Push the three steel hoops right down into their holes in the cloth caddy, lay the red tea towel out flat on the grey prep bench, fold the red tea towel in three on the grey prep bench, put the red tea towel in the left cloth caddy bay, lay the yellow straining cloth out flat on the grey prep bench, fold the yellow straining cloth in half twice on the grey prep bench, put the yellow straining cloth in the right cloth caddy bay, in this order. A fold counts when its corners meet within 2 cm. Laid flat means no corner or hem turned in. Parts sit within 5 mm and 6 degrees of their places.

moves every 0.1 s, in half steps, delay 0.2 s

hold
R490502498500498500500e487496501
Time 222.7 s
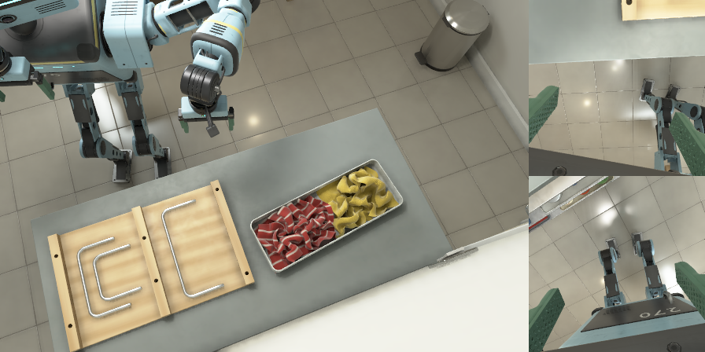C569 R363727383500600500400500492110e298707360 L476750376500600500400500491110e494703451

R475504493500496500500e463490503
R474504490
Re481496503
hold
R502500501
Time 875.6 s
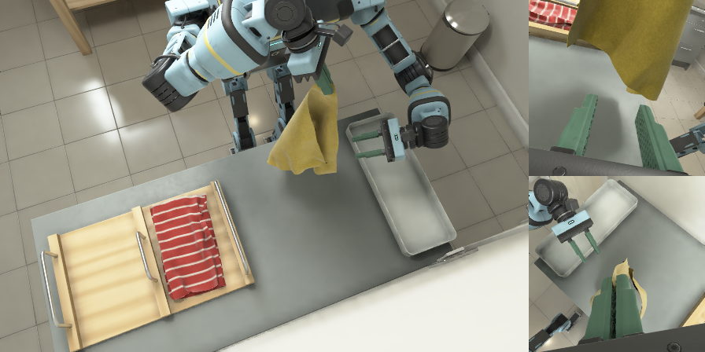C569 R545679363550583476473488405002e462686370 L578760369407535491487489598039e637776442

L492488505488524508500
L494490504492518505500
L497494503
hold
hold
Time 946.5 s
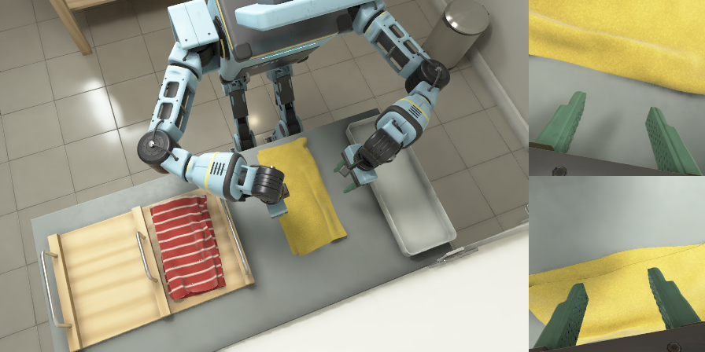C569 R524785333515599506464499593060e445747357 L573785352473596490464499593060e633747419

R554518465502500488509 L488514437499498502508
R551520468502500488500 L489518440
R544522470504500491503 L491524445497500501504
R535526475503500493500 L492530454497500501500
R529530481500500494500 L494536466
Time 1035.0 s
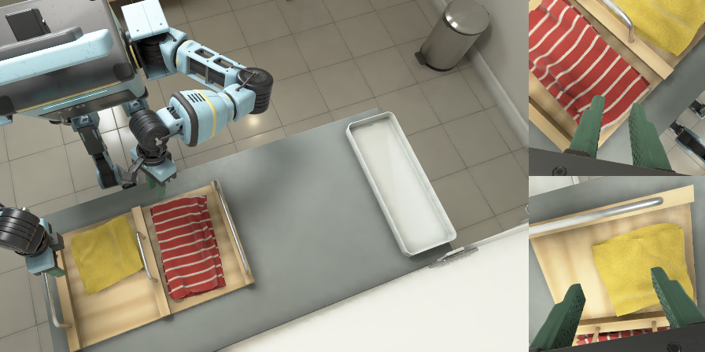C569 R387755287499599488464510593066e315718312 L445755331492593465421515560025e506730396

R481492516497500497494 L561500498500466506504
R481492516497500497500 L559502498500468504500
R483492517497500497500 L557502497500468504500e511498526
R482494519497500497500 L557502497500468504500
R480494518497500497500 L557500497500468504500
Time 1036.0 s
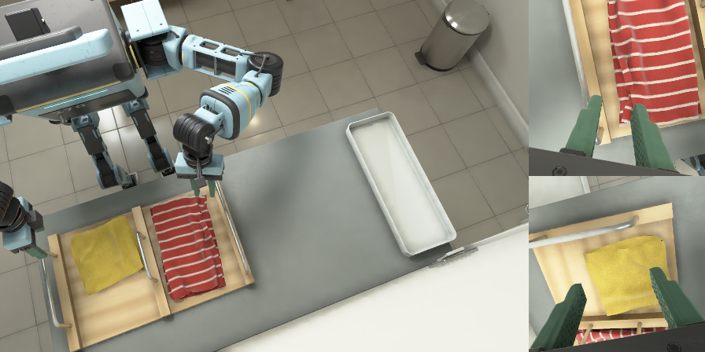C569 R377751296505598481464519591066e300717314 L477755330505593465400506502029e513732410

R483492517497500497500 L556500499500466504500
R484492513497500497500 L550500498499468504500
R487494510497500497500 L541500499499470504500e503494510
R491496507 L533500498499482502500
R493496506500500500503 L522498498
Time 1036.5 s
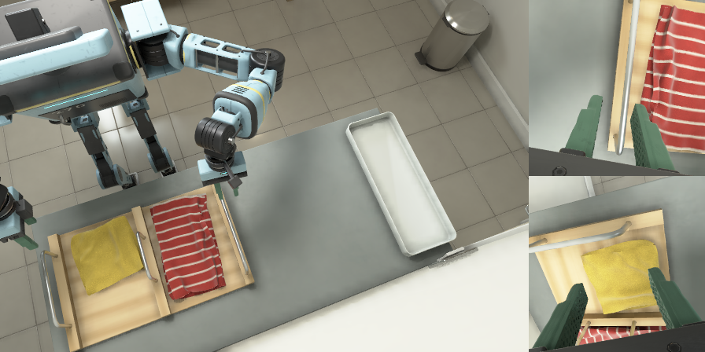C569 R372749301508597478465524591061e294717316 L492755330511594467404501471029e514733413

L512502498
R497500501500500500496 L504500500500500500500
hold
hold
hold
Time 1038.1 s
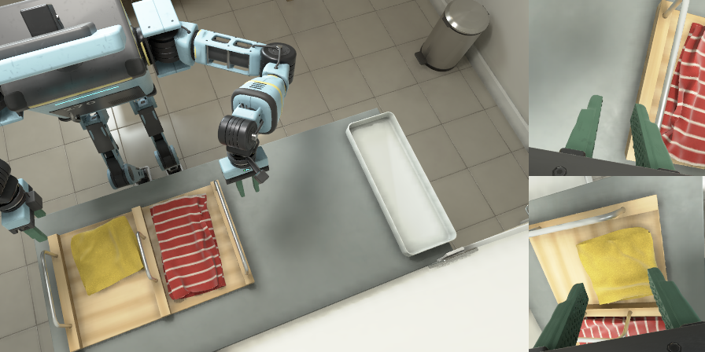C569 R379749305509597477465525590060e299717319 L505755333513594468407500464029e522732417

B500529500
B500530500
B500532500
B500535500
B500536501
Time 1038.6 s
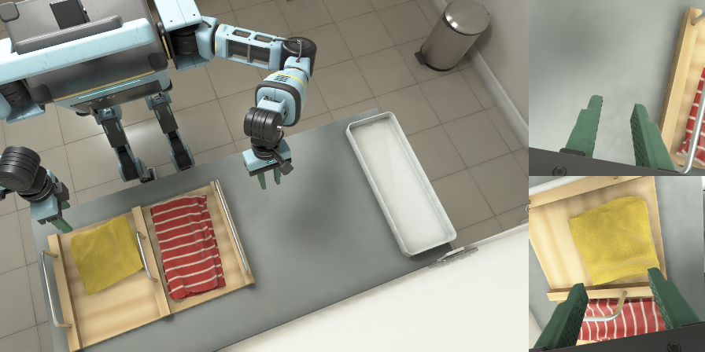C569 R393748311509597477465525590060e313717325 L520755339513594468407500464029e536732423

B500537501
B500538500
B500539500
B500539500
B500539500
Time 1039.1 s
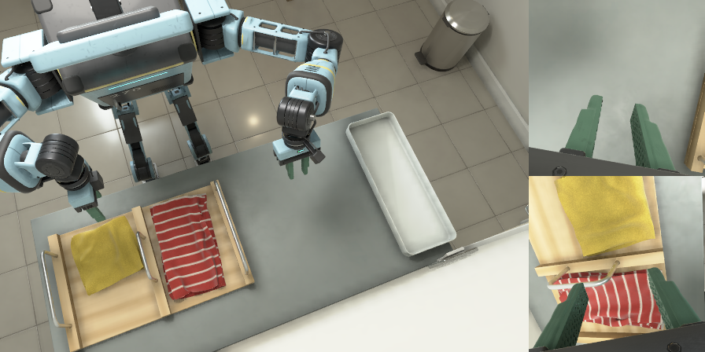C569 R412749318509597477465525590060e332717332 L539755346513594468407500464029e554732430

B500539500
B500538500
B500537500
B500537500
B500536500
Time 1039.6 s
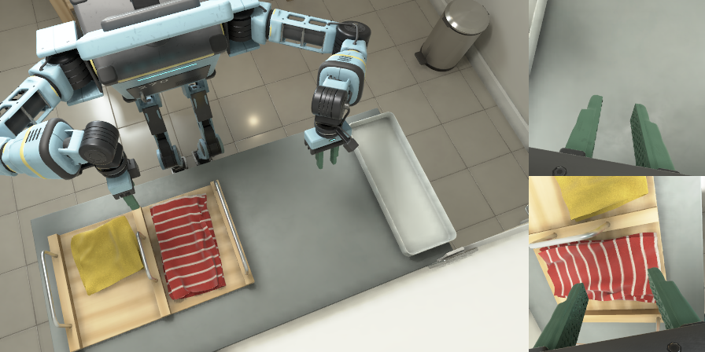C569 R432748326509597477465525590060e351717340 L559755354513594468407500464029e574732438

B500534500
B500532500
B500530500
B500529500
B500526501
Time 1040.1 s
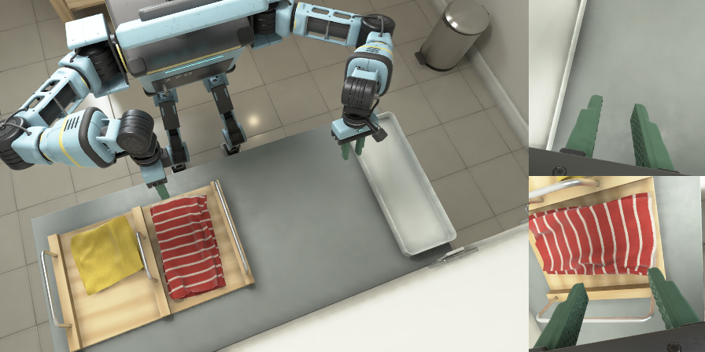C569 R450748333509597477465525590060e369717347 L576755361513594468407500464029e592732445

B500523501
B500521500
B500518499
B500515500
B500512500
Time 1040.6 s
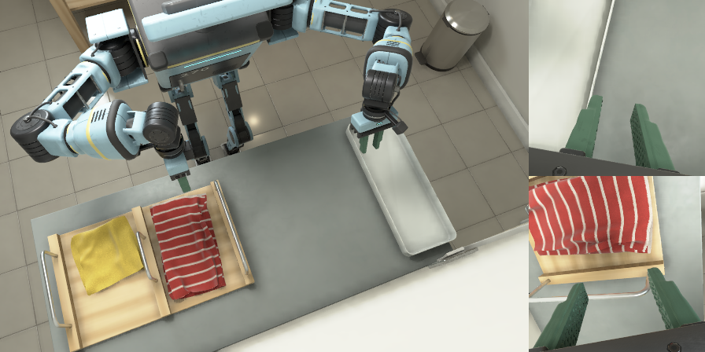C569 R461748338509597477465525590060e382717352 L588755366513594468407500463029e605732451

B500509500
B500505500
hold
hold
L501518498
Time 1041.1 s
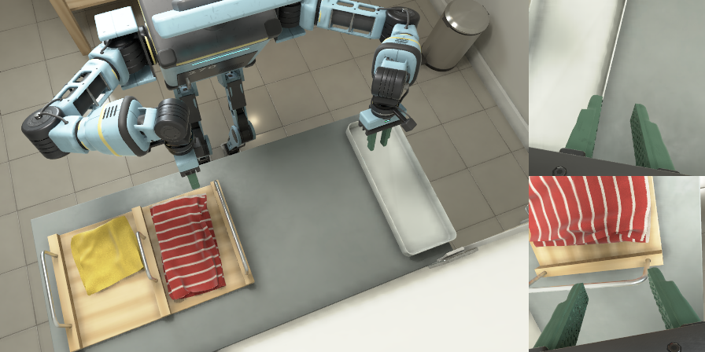C569 R467748340509597477465525590060e388717354 L593755368513594468407500463029e610732453

L508538497
L511554494
L512560492500502500500
L512566492
L512568492
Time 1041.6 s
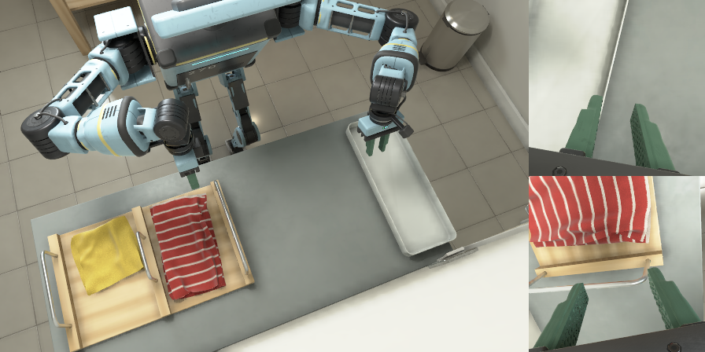C569 R467748340509597477465525590060e388717354 L595764367513594468407500464029e611735454

L509570493
L509570493500502500500e501520507
L508566490
L506562490
L504558491
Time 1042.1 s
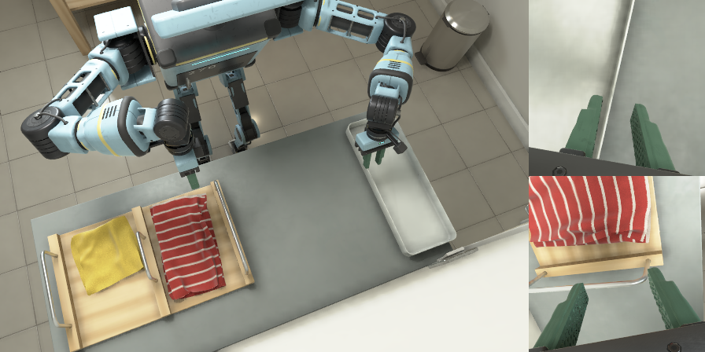C569 R467748340509597477465525590060e388717354 L597782365512594468406500465029e611742456

L501550492
L500538494
L501528496
L501520498
L498514499
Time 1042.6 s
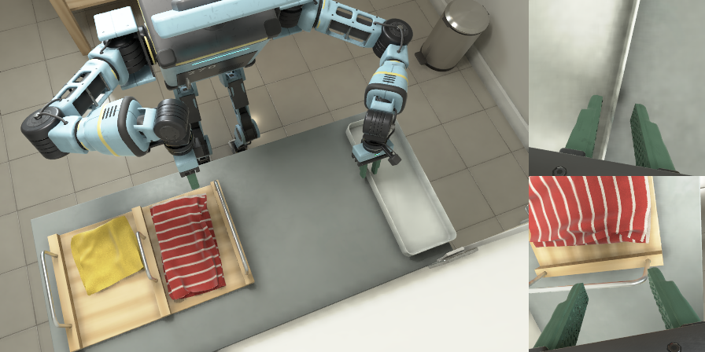C569 R467749340509597477465525590060e388717354 L598796362512594468406500465029e611748455

hold
L500502500
L500500500500500500494
hold
L500500500500500500494
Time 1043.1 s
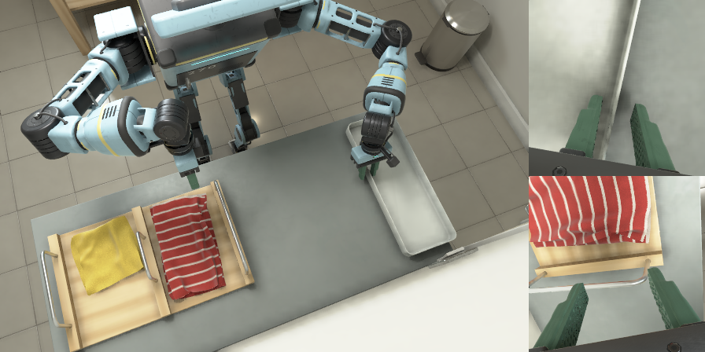C569 R467748340509597477465525590060e388717354 L598798362512594468406500465028e611749455

hold
L500500500500500500494
hold
L500500500500500500497
hold
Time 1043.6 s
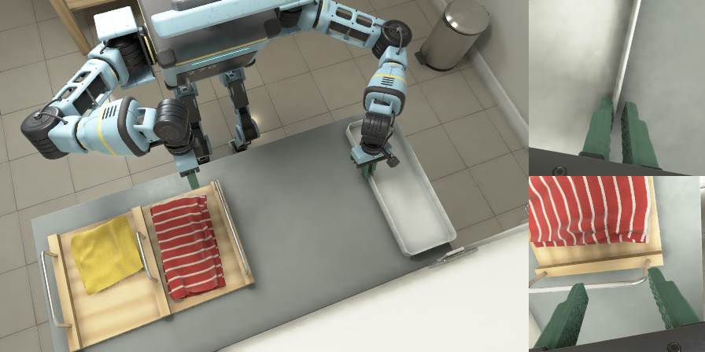C569 R467748340509597477465525590060e388717354 L598798362512594468406500465011e611749455

L500500500500500500497
hold
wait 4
L496500500500506500500
L488500502500512500500
L484500502500520500500
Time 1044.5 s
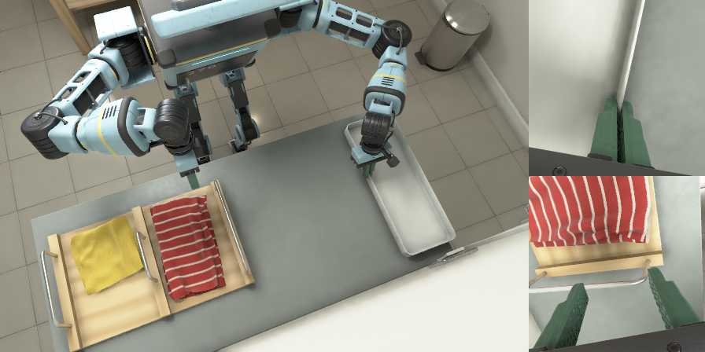C569 R467748340509597477465525590060e388717354 L598798362512594468406500465003e611749455

L483500504500526500500
L481500505500526500500
L476500506500526500500e502492505
L475500503500526500500
L475500503500528500500
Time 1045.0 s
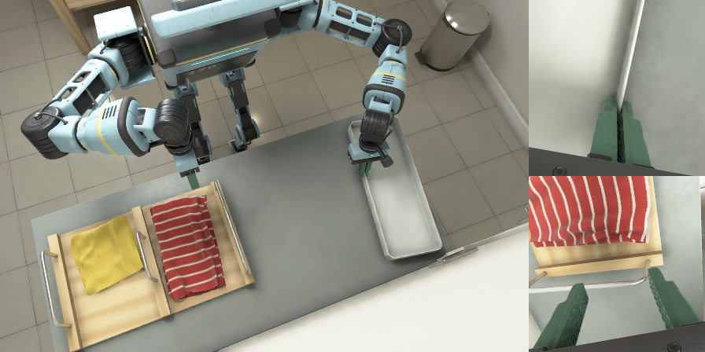C569 R467748340509597477465525590060e388717354 L594798363506594466401500483003e611749456

L477500504500528500500
L477500504500526500500
L478500502500526500500
L478500500500526500500
L480500496500526500500
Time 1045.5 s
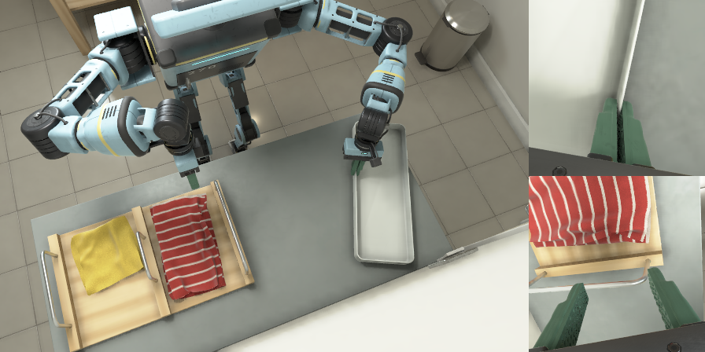C569 R467748340509597477465525590060e388717354 L587798364497594466400500508003e611749457

L479500494500526500500
L477500493500526500500
L478500491500528500500
L478502491500528500500
L480502492500526500500
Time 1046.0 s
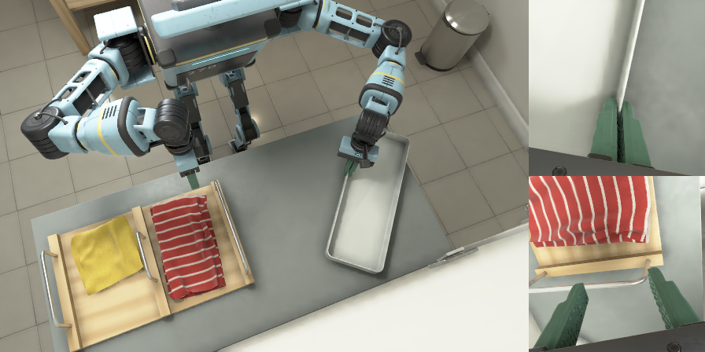C569 R467748340509597477465525590060e388717354 L581798363489594468406500533003e611749455

L480502492500526500500
L480500492500528500500
L480500492500528500500e494496483
L478500491500526500500
L478500489500526500500
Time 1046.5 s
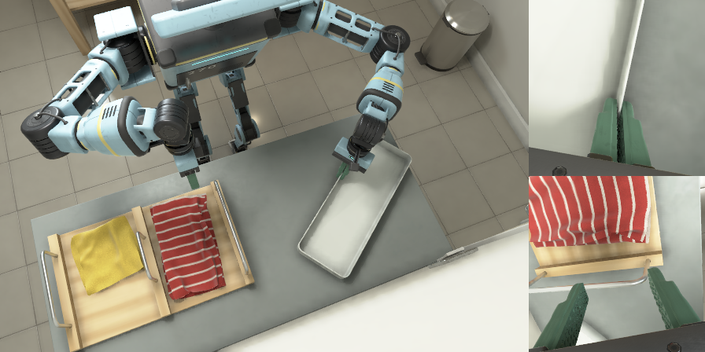C569 R467748340509597477465525590060e388717354 L576798361481594472417500556003e609750450

L479500487500526500500
L479500487500526500500
L482500486500526500500
L482500486500528500500
L481500488500526500500
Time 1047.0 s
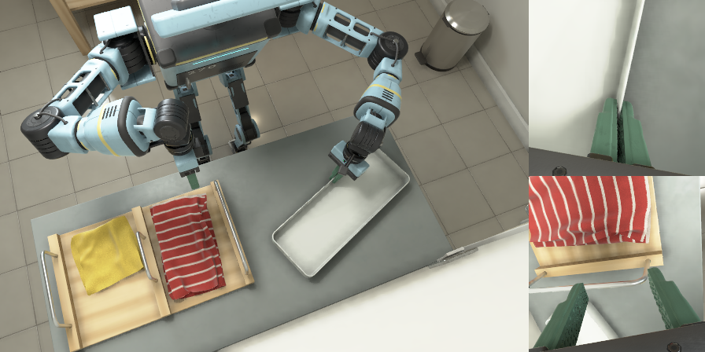C569 R467749340509597477465525590060e388717354 L570798358474594477434500575003e607750444

L484500491500520500500
L488500493500514500500
L493500497500508500500
hold
hold
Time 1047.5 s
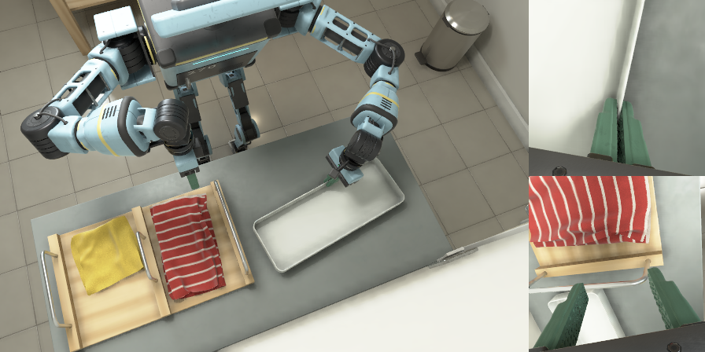C569 R467748340509597477465525590060e388717354 L566798355470594483451500587003e604751438

L500500500500500500525
hold
hold
hold
hold
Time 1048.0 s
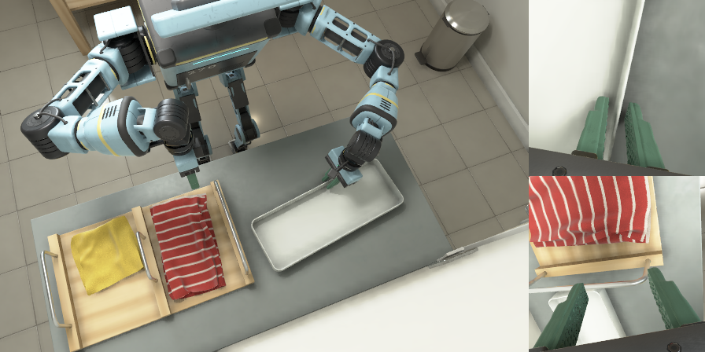C569 R467748340509597477465525590060e388717354 L565798355470594483452500588025e604751438

hold
L502498501
L505480504
L508460507500500500505
L507446514499500497500e511470511
L506440522500502496508
L507436531499502493500
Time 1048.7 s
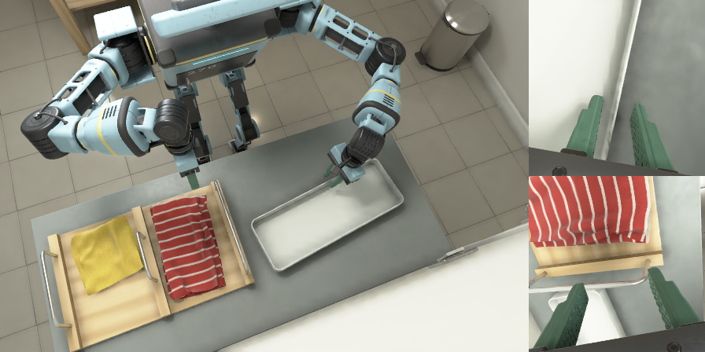C569 R467748340509597477465525590060e388717354 L566793356470594483452500588033e604750439

L506434539496500490507
L506438545496500488500
L502440548496500488506
L500442549496502488500
L502442548498502488507
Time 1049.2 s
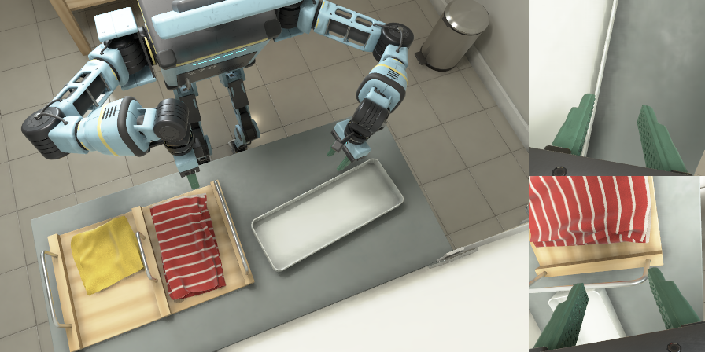C569 R467748340509597477465525590060e388718354 L568775366479596480452507588049e608741445

L503444546498500488500e507468526
L500446543496500488503
L498452538497500490500
L499462530499500493500
L500478515
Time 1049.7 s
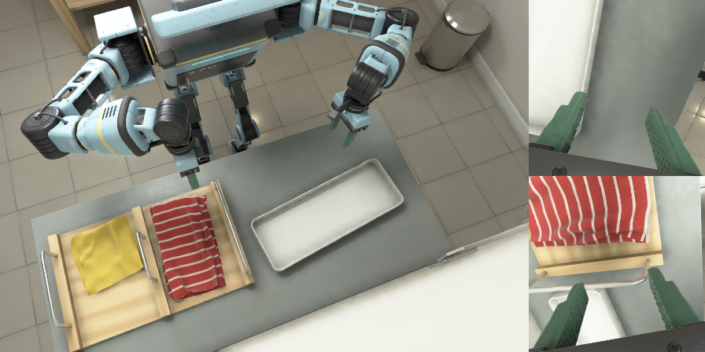C569 R467748340509597477465525590060e388717354 L568760379490597477454516587059e611734453

hold
hold
hold
hold
hold
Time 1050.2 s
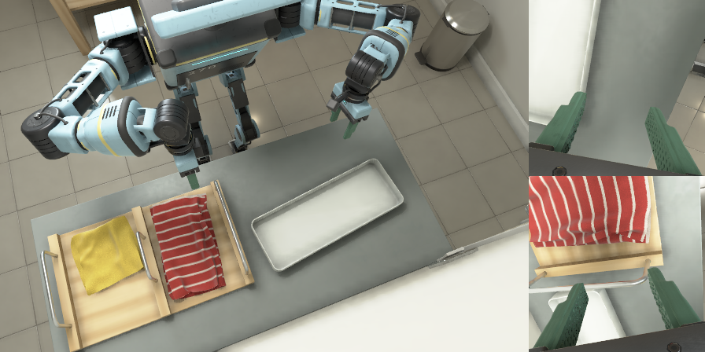C569 R467749340509597477465525590060e388717354 L568756382492597476455518587059e611731455

hold
hold
hold
hold
hold
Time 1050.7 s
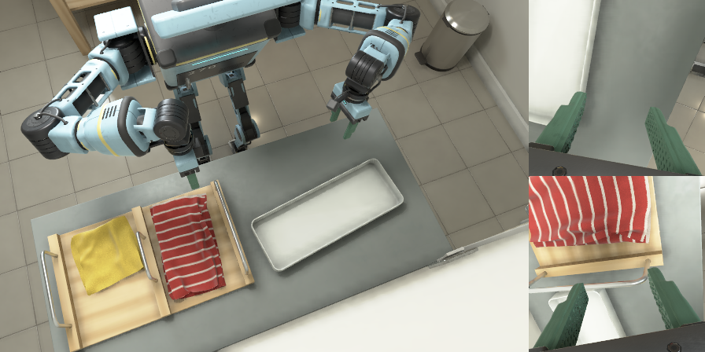C569 R467748340509597477465525590060e388717354 L568756382492597477455517587059e611731455

hold
hold
hold
hold
hold
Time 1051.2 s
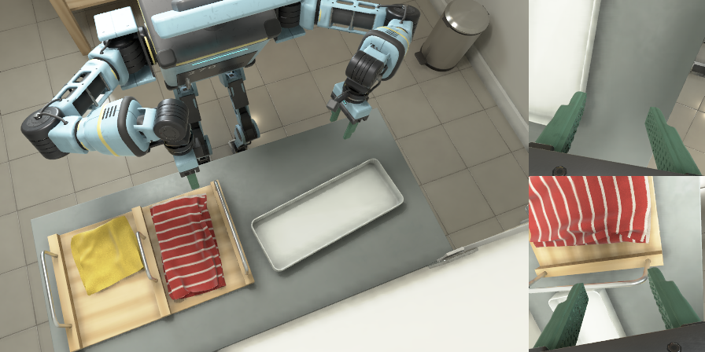C569 R467748340509597477465525590060e388717354 L568756382492597477455517587059e611731455

done
